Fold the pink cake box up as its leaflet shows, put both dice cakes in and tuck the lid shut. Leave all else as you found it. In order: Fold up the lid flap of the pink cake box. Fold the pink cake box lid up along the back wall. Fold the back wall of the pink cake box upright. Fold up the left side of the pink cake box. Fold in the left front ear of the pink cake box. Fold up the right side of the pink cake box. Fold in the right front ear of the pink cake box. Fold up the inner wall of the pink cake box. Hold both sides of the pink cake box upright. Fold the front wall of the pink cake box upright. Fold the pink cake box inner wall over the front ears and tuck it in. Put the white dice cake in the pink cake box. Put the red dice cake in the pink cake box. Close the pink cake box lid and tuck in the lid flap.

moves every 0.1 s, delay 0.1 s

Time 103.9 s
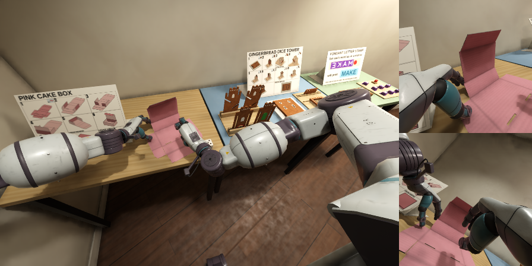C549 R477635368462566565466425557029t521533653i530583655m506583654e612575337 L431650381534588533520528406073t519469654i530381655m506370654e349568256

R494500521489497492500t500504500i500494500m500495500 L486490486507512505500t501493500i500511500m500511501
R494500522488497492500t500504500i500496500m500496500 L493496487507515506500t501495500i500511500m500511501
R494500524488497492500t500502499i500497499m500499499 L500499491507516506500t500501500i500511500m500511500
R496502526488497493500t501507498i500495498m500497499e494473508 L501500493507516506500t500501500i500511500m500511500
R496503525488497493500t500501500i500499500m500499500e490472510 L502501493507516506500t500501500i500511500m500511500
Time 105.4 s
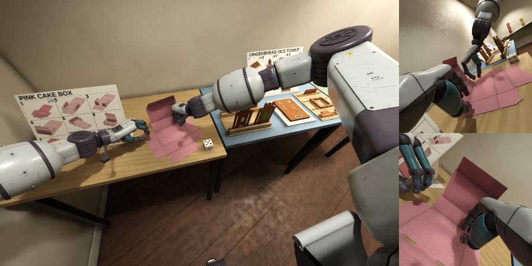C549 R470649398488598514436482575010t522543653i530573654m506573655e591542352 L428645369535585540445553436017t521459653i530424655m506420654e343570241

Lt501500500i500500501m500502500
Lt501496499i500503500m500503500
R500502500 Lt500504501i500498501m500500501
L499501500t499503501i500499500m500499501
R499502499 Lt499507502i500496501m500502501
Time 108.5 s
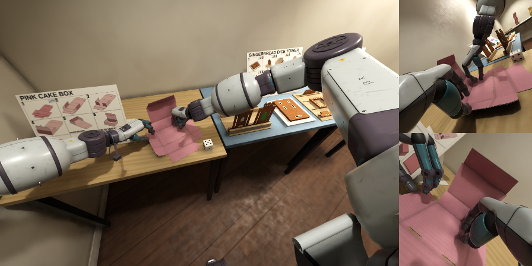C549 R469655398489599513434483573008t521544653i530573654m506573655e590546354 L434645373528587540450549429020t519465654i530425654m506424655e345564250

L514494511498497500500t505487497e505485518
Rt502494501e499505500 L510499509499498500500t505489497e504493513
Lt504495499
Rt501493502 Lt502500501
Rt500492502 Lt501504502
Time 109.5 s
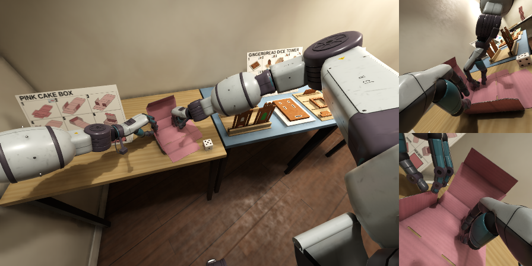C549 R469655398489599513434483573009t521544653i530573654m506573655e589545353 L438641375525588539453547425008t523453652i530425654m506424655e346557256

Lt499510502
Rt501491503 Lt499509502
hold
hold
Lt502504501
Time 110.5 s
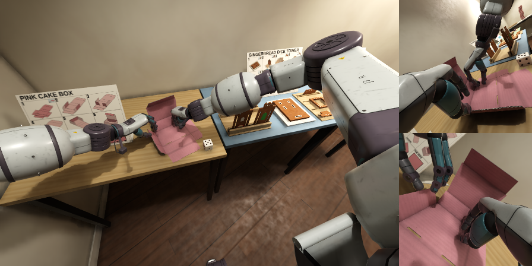C549 R469655398489598513434483573009t521544654i530573654m506573655e589545354 L438641375524589539452546425020t519465654i530425654m506424655e346556257

Lt505495500
Lt505497500
hold
hold
Rt502489501
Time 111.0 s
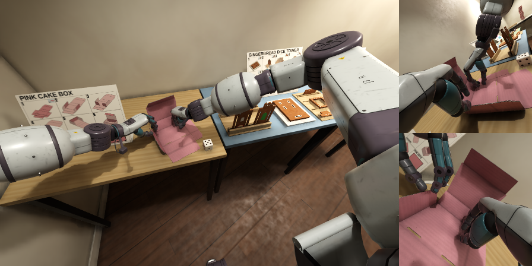C549 R469654398489598513434483573009t521544654i530573654m506573655e589545354 L438641375525589539452546425011t522456652i530425654m506424655e346556256

Lt502504502
L499506501t502505502
L490508496502503499500t501506502
L479512490503506498500t501507502
L473521485504507497500t501507501
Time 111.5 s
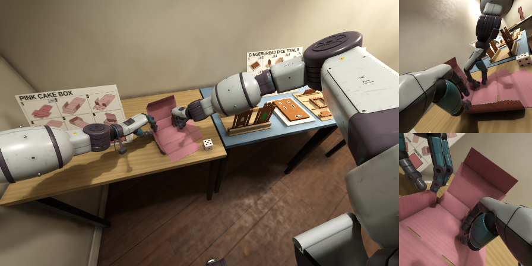C549 R469655398489598513434483573010t522543652i530573654m506573655e589545353 L438641375525588539452547425011t523456653i530425654m506424655e345558254

R500510500500500500500t500490503 L475525485504507496500t499503500
L484527490503506497500t498499499
L495523498t498497499
Rt500491503 L507516506500502499500
L514508510
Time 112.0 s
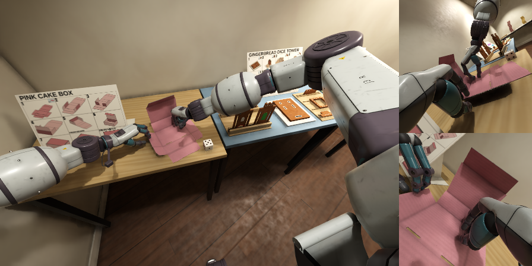C549 R470654398488598513434483573011t522542653i530573654m506573655e590545353 L429651369533585541446553434016t522461654i530425654m506424655e345576240

L514500510499498501500
Rt500491502 L509497507499494501500
R501512499 L508493506499494501500
Rt499492502 L509493506498495501500
L509489509498495501500
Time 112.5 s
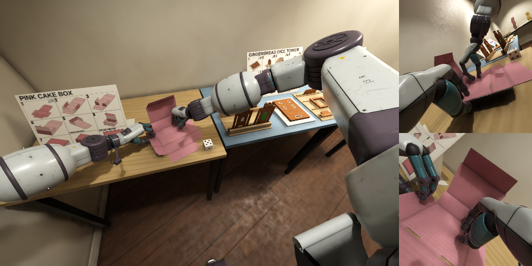C549 R469654398488599513434483573010t522543654i530573654m506573655e589545353 L434651372531586541449552431015t522460653i530425654m506424655e346575245

Rt500491502 L510490509498494501500
L512491510499494502500
Rt500491501 L515492511498494502500
L516494512498494501500t500498500
L516497512498494501500
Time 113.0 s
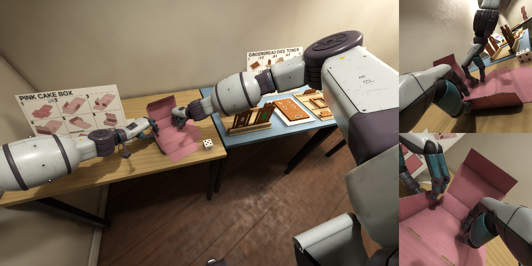C549 R469654398488599513434483573009t521543654i530573654m506573655e589545353 L439646376525587542455549425016t521461653i530425654m506424655e347566254

L517502511498494501500
L515503512498494501500t500497499
L513505510498495501500
L511506509499495501500t501497499
L507506506
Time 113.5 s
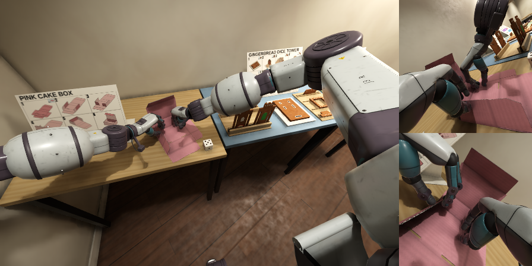C549 R469655398488599513434483573010t521543653i530573654m506573655e589545353 L446645381520589541462546420015t521460653i530425654m506424655e352564264

Lt502498500
L493500497500502500500
L486496492501506499500
L479497488502508499500
L477501486502508498500
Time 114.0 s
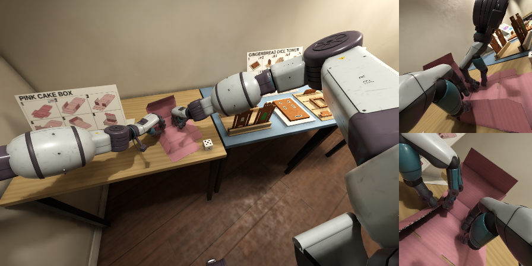C549 R469655398488599513434483573010t521543653i530573654m506573655e589545353 L446645381520589542462546420013t522458653i530425654m506424655e351564263

L479506484501503499500t500501500
L483509482501498499500t500502500
Rt501491503 L497509472501495499500
L509505462501495499500
L521503455501497499500t500501500e494514473
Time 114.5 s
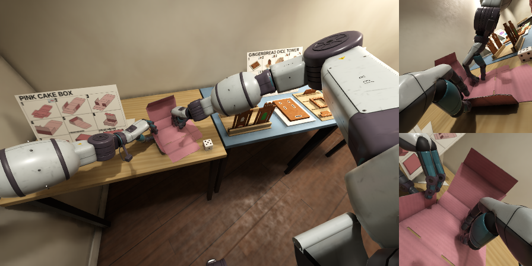C549 R469655398488599513434483573010t521543653i530573654m506573655e589545353 L438647371522587543460549422014t522459653i530425654m506424655e345569248

L527505456e497512481
L533510476500499500500e505515501
L534515500499498500500e513518521
Rt501490502 L530513516498496501500e517514532
L522508519497495501500e515506532
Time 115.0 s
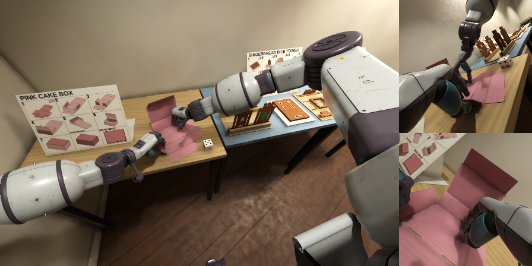C549 R469655398488598513434483573009t521544654i530573654m506573655e589545354 L450650355521587545463550422015t522460653i530425654m506424655e346577245

Rt501490501 L515500521497494501500t500499500
Rt500490501 L510497522497494501500
L505495524498494501500
L501495525498494501500t500498500
L496497524498494501500e509492519
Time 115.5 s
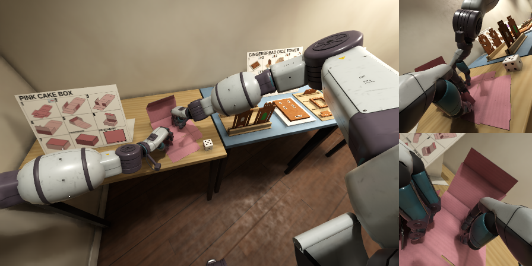C549 R469654398488599513434483573010t521543653i530573654m506573655e589545353 L459650365515589543471546416016t521461653i530425654m506424655e353577259

L493499522498494501500
L491501519498495501500
L490503515498496501500t499499500
L488503513498496501500t499499500
L489503511498496500500
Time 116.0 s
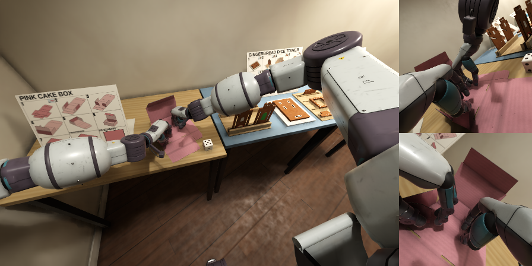C549 R469655398488599513434483573010t522543653i530573654m506573655e589545353 L456650375510591541478542412014t522459653i530424655m506424655e356575266

L493503507
Rt500491503 L497502504
hold
Lt500501500
Rt500491502
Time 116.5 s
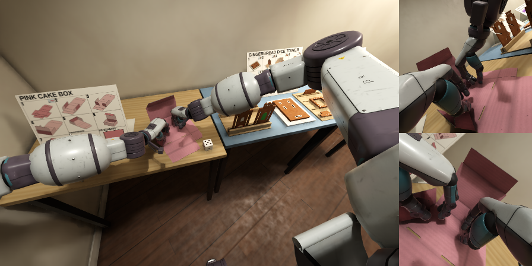C549 R469655398488599513434483573010t522543653i530573654m506573655e589545353 L453651378509591540481541411013t521458653i530424655m506424655e356574266

hold
Lt500501500
L500502502
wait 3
L497502507499502501500
L495503513498505501500
L494502518496508501500e502478514
R501510501 L494502517495509501500e502473516
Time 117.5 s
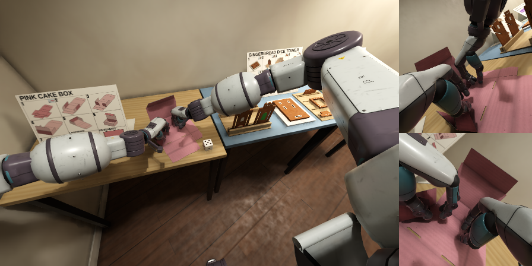C549 R469655398488599513434483573009t521543653i530573654m506573655e589545353 L452651380509592539478540411015t521459653i530424655m506424655e356573268

R501502501 L495500513496508500500e502475513
R502494502500502500500t500491501 L497502507495507499500e502479510
R507485505499508499500 L499501506494510498500e505471515
R514479508497514498500t499500500 L499501508493512498500
R517481508496518497500t500506499 L498501510492513498500
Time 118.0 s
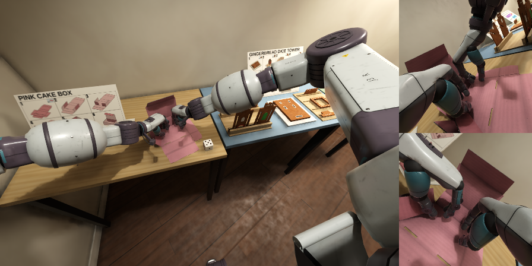C549 R471652398490599512437484576017t521535655i530573654m506573655e590542352 L451652384514594529465533412015t521459653i530424655m506424655e358560273

R517488507495519497500t500508499 L498504511492512499500
R516494508495519498500e496491501 L498505512493511499500
R515496509495519498500 L498508510494510499500
R513498508495520498500 L498509506
R512499506495520498500 L499511501
